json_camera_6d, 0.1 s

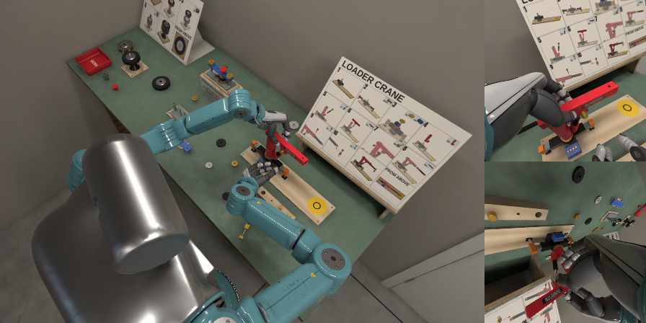R 97 23 1014, 81 -37 45, -55 -23 80, 24, tips 15 28 124, 25 66 126, 6 66 126. L 131 -72 1031, 26 76 60, -75 55 -38, 15, tips 15 -31 124, 24 -61 126, 6 -61 126. Base. Camera 1043, 0 -52 -85
{"right": {"position": [0.097, 0.023, 1.014], "rotation": [0.194, 0.898, 0.395, -0.550, -0.233, 0.802], "gripper": 0.024, "thumb": [0.015, 0.028, 0.124], "index": [0.025, 0.066, 0.126], "middle": [0.006, 0.066, 0.126]}, "left": {"position": [0.131, -0.072, 1.031], "rotation": [0.613, 0.347, -0.710, -0.746, 0.549, -0.376], "gripper": 0.015, "thumb": [0.015, -0.031, 0.124], "index": [0.024, -0.061, 0.126], "middle": [0.006, -0.061, 0.126]}, "base": [0.000, 0.000, 0.000]}

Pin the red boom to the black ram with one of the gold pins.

{"right": {"position": [0.100, 0.034, 1.016], "rotation": [0.026, 0.912, 0.410, -0.560, -0.326, 0.761], "gripper": 0.026, "thumb": [0.015, 0.026, 0.124], "index": [0.024, 0.067, 0.126], "middle": [0.006, 0.067, 0.126]}, "left": {"position": [0.131, -0.072, 1.031], "rotation": [0.613, 0.347, -0.710, -0.746, 0.549, -0.376], "gripper": 0.000, "thumb": [0.015, -0.041, 0.121], "index": [0.023, -0.056, 0.124], "middle": [0.006, -0.056, 0.124]}, "base": [0.000, 0.000, 0.000]}
